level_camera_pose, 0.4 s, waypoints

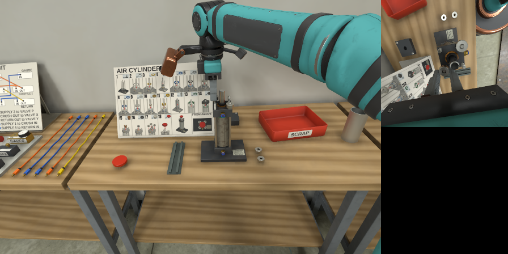R 47 312 645, 0 100 0, -5 0 -100, 23. Base. Camera 539, -5 56 83, 100 9 0
R512578411500600500495500400023 B500500500

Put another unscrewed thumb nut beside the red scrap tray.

R512578412500600500413500451037
